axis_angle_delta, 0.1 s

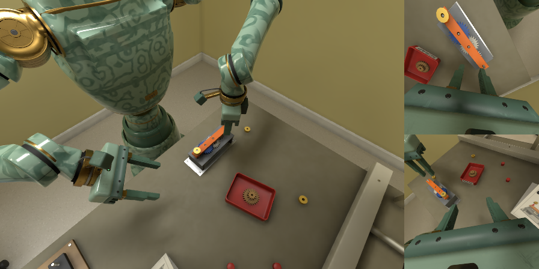R 484 -224 175, 51 58 -64, 76 -66 0, 66. L 490 51 126, 1 1 -100, -61 79 0, 34. Base. Camera 676 -265 588, -39 42 -82, 73 68 0

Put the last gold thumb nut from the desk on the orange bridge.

right position: 0.0 0.0 0.0; rotation: -0.94 0.17 -0.28 0.1
left position: 0.8 5.0 -0.2; rotation: 0.00 0.00 1.00 28.5
base: 0.0 0.0 0.0
